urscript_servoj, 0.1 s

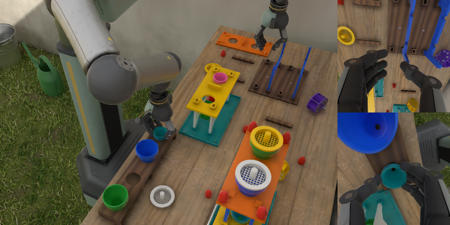R joints 82 42 -125 128 -60 -29 5, 310 -196 64, 0 0 -100, -96 26 0, 44, tips 0 -31 144, 23 20 146, 0 31 146, -23 22 146. L joints 106 39 -123 98 -66 9 -33, 544 253 202, 0 1 -100, 100 0 0, 24, tips 0 22 145, 23 -20 146, 0 -20 146, -23 -20 146. Torso joints 768. Base. Camera 673 -854 943, -31 62 -72, 90 44 -1
servoj([1.4276, 0.7288, -2.1772, 2.2282, -1.0436, -0.4990, 0.0940]) # right
rq_move(166) # right
set_thumb([0.000, -0.031, 0.144]) # right
set_index([0.023, 0.020, 0.146]) # right
set_middle([0.000, 0.031, 0.146]) # right
set_ring([-0.023, 0.022, 0.146]) # right
servoj([1.8424, 0.6784, -2.1461, 1.7027, -1.1502, 0.1547, -0.5701]) # left
rq_move(206) # left
set_thumb([0.000, 0.022, 0.145]) # left
set_index([0.023, -0.020, 0.146]) # left
set_middle([0.000, -0.020, 0.146]) # left
set_ring([-0.023, -0.020, 0.146]) # left
set_torso([0.768])
set_base([0.000, 0.000, 0.0000])

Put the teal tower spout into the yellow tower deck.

servoj([1.5009, 0.7405, -2.1412, 2.3077, -1.1228, -0.4427, 0.1791]) # right
rq_move(196) # right
set_thumb([0.000, 0.002, 0.131]) # right
set_index([0.023, 0.002, 0.140]) # right
set_middle([0.000, 0.012, 0.141]) # right
set_ring([-0.023, 0.002, 0.139]) # right
set_middle([0.000, -0.021, 0.146]) # left
set_ring([-0.023, -0.021, 0.146]) # left
set_base([0.000, 0.000, 0.0001])
